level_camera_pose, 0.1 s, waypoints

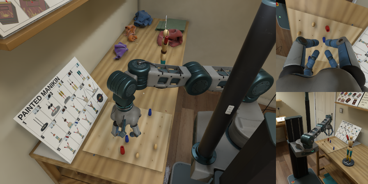R -44 614 433, 2 100 9, -68 -5 73, 34, tips 0 -27 157, 26 0 158, 0 26 157, -27 0 157. Base. Camera 758, 0 68 73, 100 0 0
R489653358502600509432495573034t500500500i500500500m500500500r500500500 B500500500

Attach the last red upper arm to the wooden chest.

R484658353502599510437493577034i501500500
